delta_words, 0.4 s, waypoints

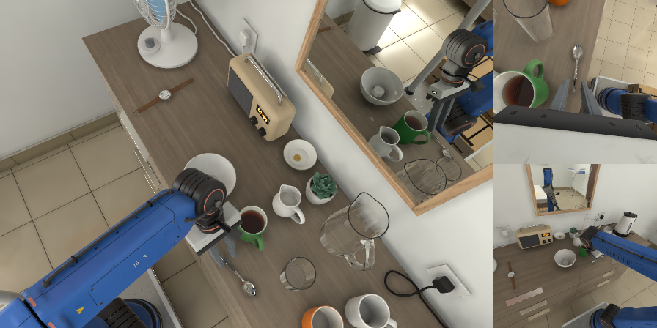R 43 912 157, 26 91 -31, -78 1 -63, 30. Camera 952, 9 90 43, 99 -10 0

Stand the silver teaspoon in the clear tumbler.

R right 5 down 9 near 5 tipnear 1 ccw 3 tipright 1
